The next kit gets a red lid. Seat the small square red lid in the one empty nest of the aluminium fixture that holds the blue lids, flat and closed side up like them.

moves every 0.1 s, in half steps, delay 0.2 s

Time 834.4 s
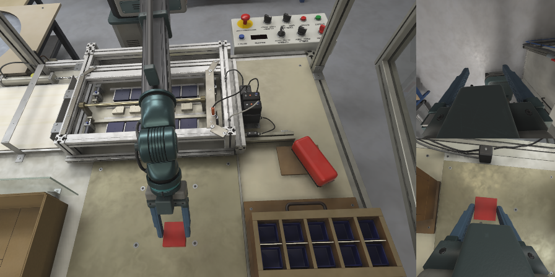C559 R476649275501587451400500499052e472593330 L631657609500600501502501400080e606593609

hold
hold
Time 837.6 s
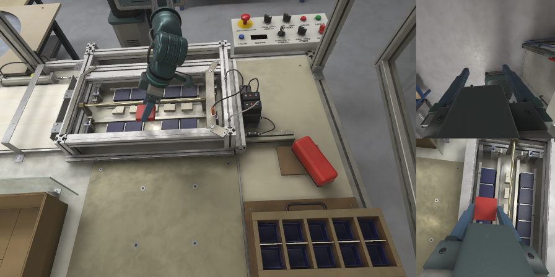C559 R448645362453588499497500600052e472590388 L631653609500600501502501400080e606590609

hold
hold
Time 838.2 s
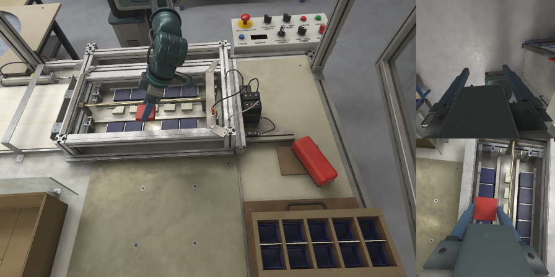C559 R447648362453588499497500600052e472592388 L631655609500600501502501400080e605592609

R498554501e494546499 L498554501e500546500
R498550501e494544501 L498552501e500544500
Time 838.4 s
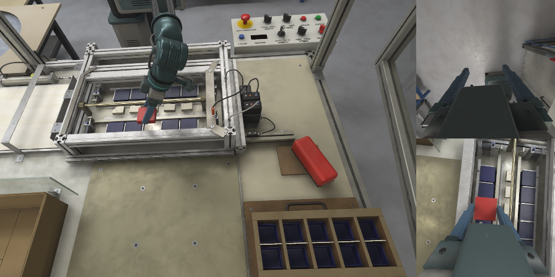C559 R448652362453588499497500600052e472597388 L631659609500600501502501400080e606597609

R498542501e502544500 L498546501e500544500
R500526502e506532499 L500530502e500532500
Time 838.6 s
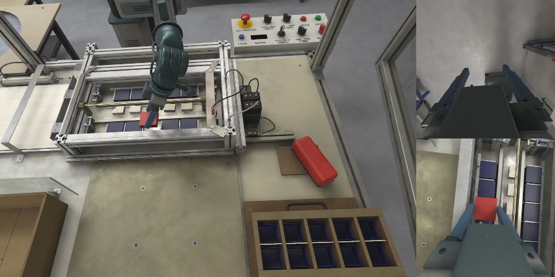C559 R447657362454589499497500600052e471602388 L631664609500600501502501400080e605602609

hold
hold
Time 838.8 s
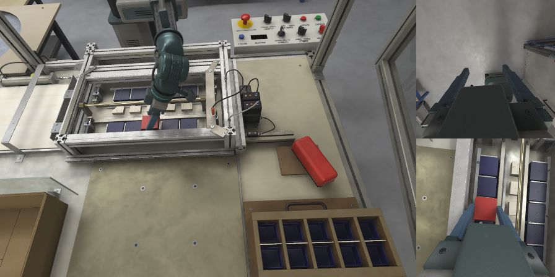C559 R447662362453588499497500600052e472607388 L631669609500600501502501400080e606607609

hold
hold
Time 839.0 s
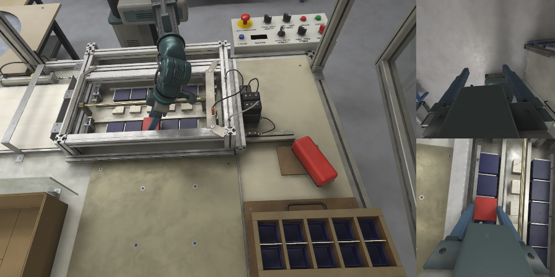C559 R448662362453588499497500600052e472607388 L631669609500600501502501400080e606607609

hold
R495498503
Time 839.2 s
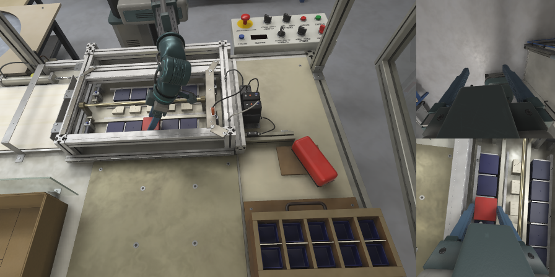C559 R448662362453588499497500600052e472606388 L631669609500600501502501400080e606606609

R492498506
hold
hold
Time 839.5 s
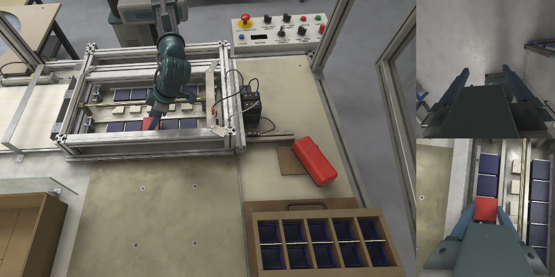C559 R447662362453588499497500600052e471606388 L631669609500600501502501400080e606606609

hold
hold
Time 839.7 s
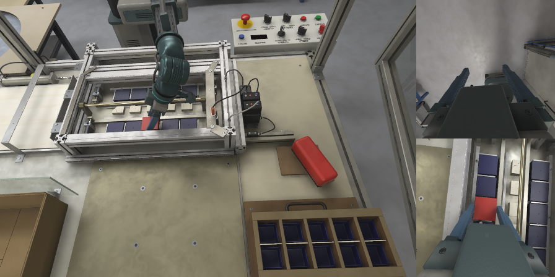C559 R447662363453588499497500600052e471606388 L631669609500600501502501400080e606606609

L498498501
R500500502 L498500501
R500502502 L498502501
R498504501 L500504502
R498504501 L500506502
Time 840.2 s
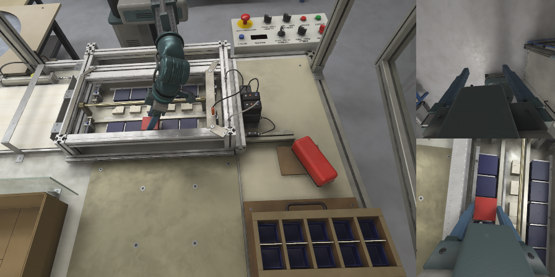C559 R447662363453588499497500600052e471607388 L631670609500600501502501400080e605607609

R498506501 L498506501
R500506502 L498506501
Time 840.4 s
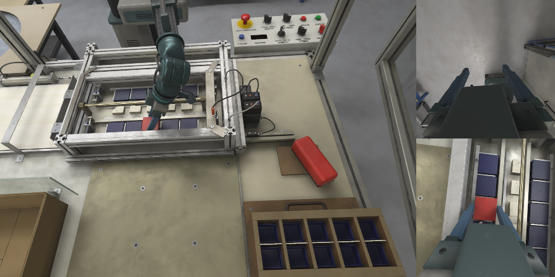C559 R447663363453588499497500600052e471608388 L631670609500600501502501400080e606608609

R498506501 L498506501
R498508501 L498508501
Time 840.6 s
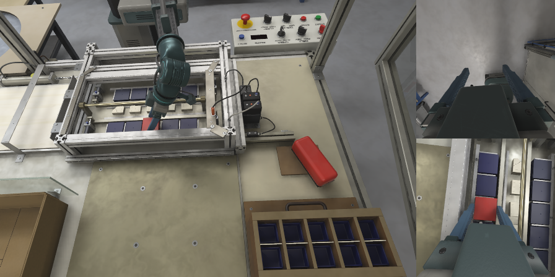C559 R447664362453588499497500600052e471609388 L631672609500600501502501400080e606609609

R498508501 L498508501
R500506502 L500506502
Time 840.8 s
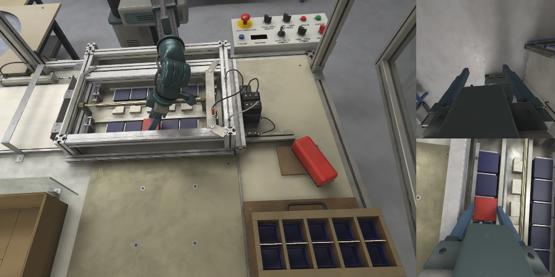C559 R447665362453588499497500600052e471610388 L631672609500600501502501400080e605610609

R500504502 L500504502
R498496501 L498496501
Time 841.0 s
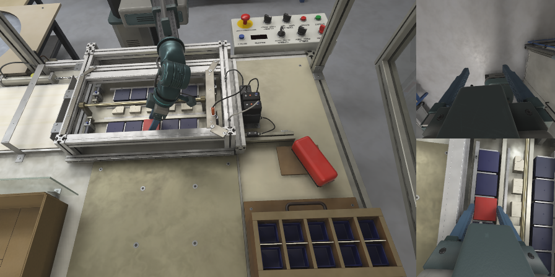C559 R447666362453588499497500600052e471611388 L631674609500600501502501400080e606611609

hold
hold
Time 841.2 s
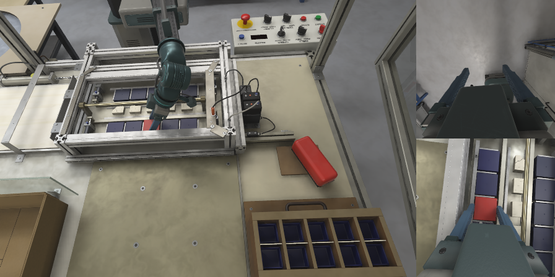C559 R447666362452588498497500600052e472611388 L631674609500600501502501400080e605611609

hold
hold
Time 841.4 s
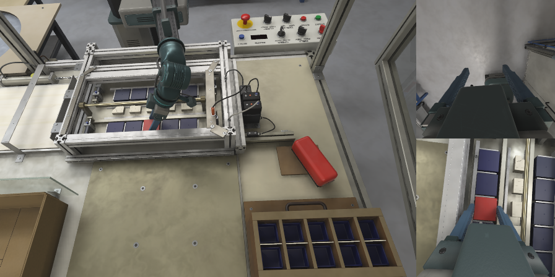C559 R447666362453588499497500600052e471611388 L631674609500600501502501400080e605611609

R500498502500500500514
R500498502500500500506
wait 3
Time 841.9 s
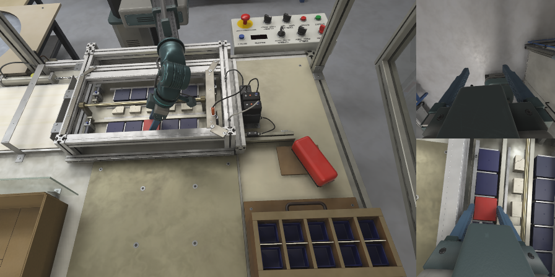C559 R447666362453588499497500600052e471611388 L631674608500600501502501400080e605611609

hold
hold
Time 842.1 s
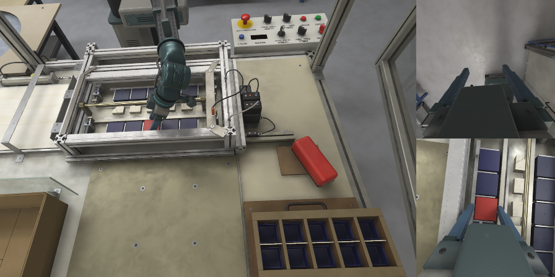C559 R447666362453588499497500600058e471611388 L631673608500600501502501400080e605611609

hold
R497496505 L500496502
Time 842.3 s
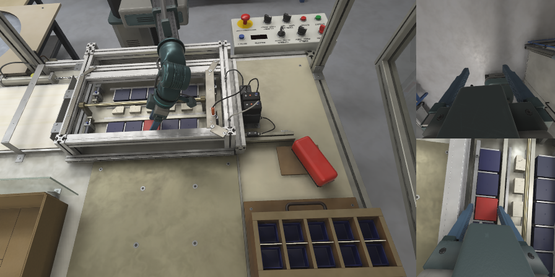C559 R447666362453588498497500600057e471611388 L631673608500600501502501400080e605611609

R497486505e500490502 L500488502e500490500
R497470505e500474502 L498472501e500474500
R499456504e502462500 L497456503e500462500
R500446502e504456501 L498446501e500456500
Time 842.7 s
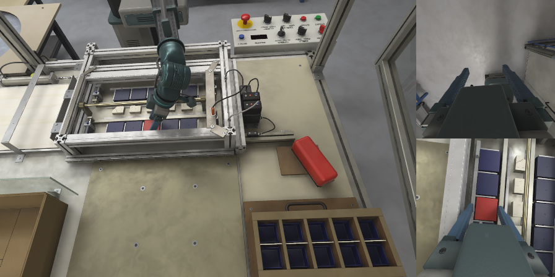C559 R447665362452588499497500600058e471608388 L631672608500600501502501400080e605608609

R498440501e506454499 L500440502e500454500
R498442501e504456501 L500442502e500456500
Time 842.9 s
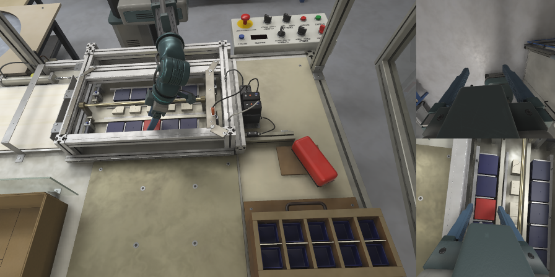C559 R447659362452588499497500600058e472603388 L631666609500600501502501400080e605603609

R498444501e502456500 L498442501e500456500
R498444501e502456500 L498440501e500456500
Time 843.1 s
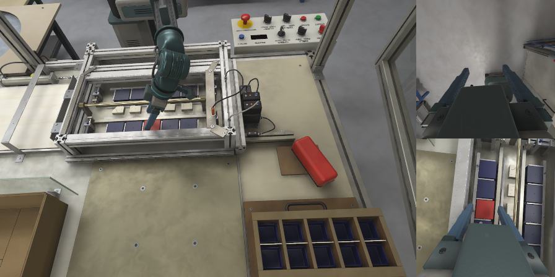C559 R447654362451587499497500600058e472598388 L631662609500600501502501400080e606598609

R497444503e502456500 L498440501e500456500
R499444504e502456500 L498440501e500456500
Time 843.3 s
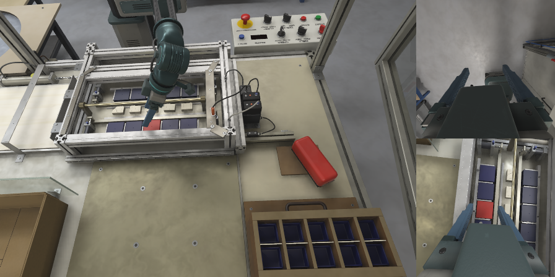C559 R447648362451587499497500600058e472593388 L631656609500600501502501400080e605593609

R500446502e502456500 L498442501e500456500
R498450501e496456499 L500446502e500456500
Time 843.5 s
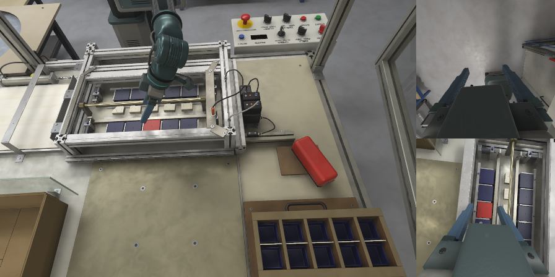C559 R447643363451587499497500600058e472588388 L631651608500600501502501400080e605588609

R498464501e492462500 L500460502e500462500
R498480501e496480501 L498478501e500480500
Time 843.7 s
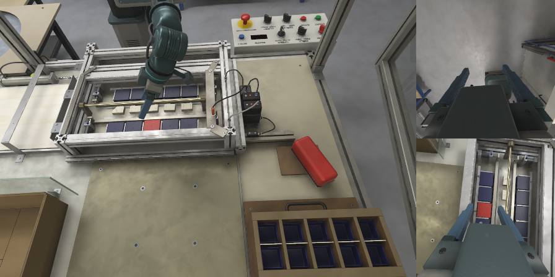C559 R447639362451587499497500600058e472583388 L631647608500600501502501400080e605583609

hold
hold
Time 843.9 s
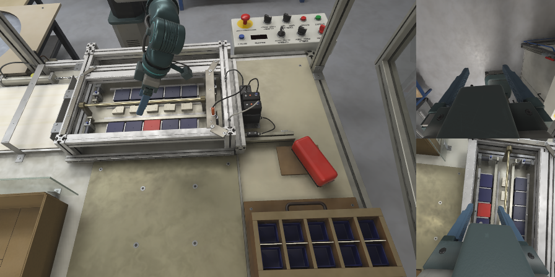C559 R447636362453588499497500600058e471581388 L631644608500600501502501400080e606581609

hold
hold
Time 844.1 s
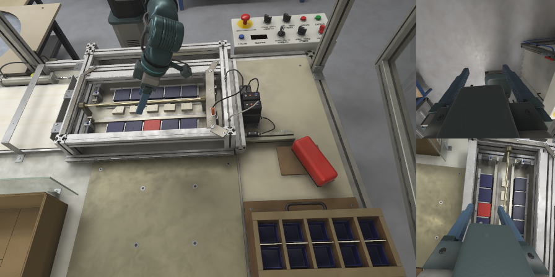C559 R447636362453588499497500600058e471581388 L631644608500600501502501400080e605581609

hold
hold
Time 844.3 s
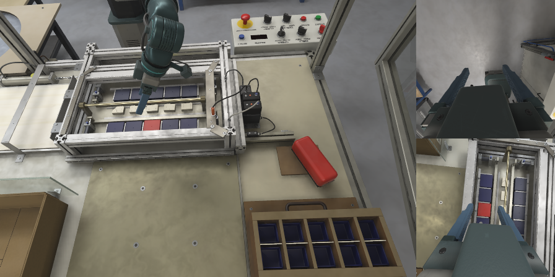C559 R447636362453588499497500600058e471581388 L631644608500600501502501400080e605581609

hold
hold
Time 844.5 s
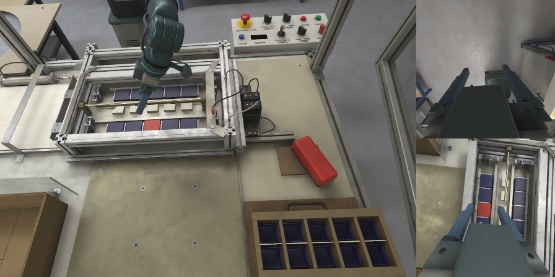C559 R447636362452588499497500600058e471581388 L631644608500600501502501400080e605581609

hold
hold
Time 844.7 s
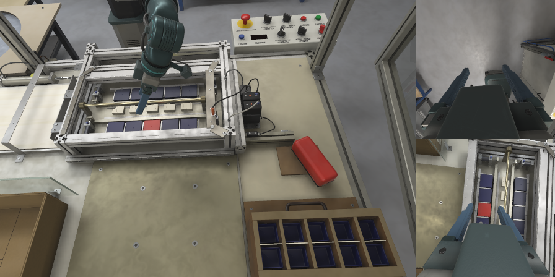C559 R447636362452588499497500600058e471581388 L631644608500600501502501400080e605581609

hold
hold
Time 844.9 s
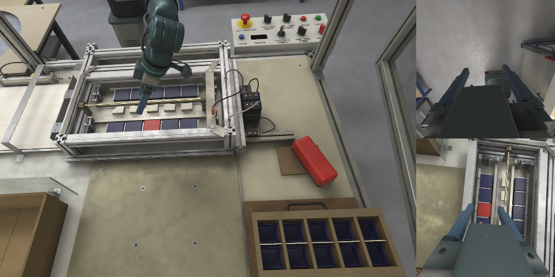C559 R447636362452588499497500600058e471581388 L631644608500600501502501400080e605581609

done
